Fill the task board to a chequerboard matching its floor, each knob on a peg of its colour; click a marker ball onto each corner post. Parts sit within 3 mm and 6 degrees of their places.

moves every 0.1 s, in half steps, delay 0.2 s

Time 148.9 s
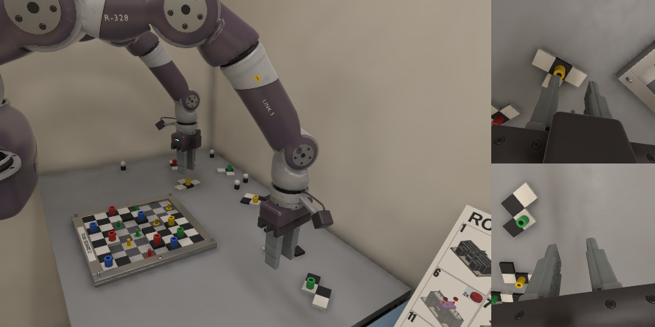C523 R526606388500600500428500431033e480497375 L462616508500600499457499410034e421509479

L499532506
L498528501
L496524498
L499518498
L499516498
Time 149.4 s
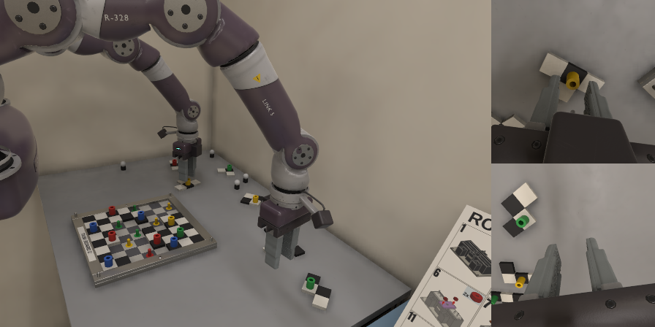C523 R526606388500600500428500431033e480497375 L462626512500600500456499410034e421520482

L500510500
L500506500
hold
hold
L497498499500500500466
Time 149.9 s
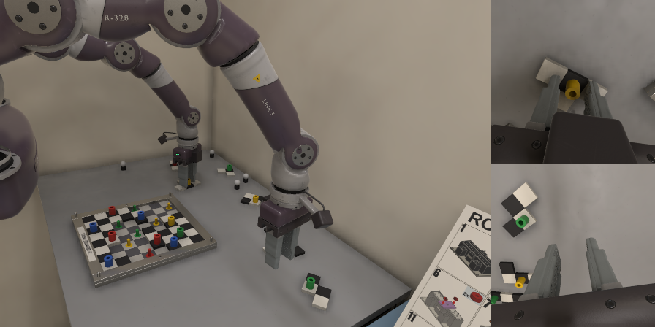C523 R526606388500600500428500431033e480497375 L462629512500600500456500410034e422523482

hold
hold
hold
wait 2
L497492499
L497486499
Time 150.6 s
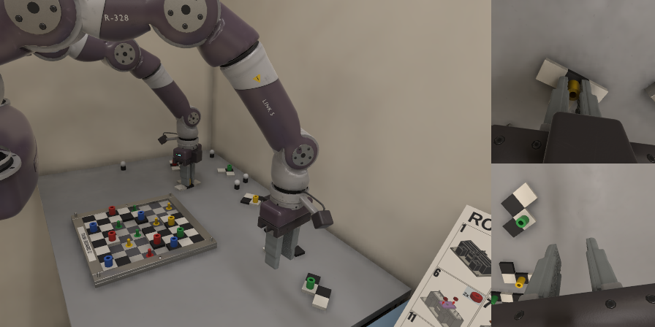C523 R526606388500600500428500431033e480497375 L462629512500600500456500410015e422524482

L496474501
L496462498
L495454489500492500500
L496450479500484500500
L497454473500478500500
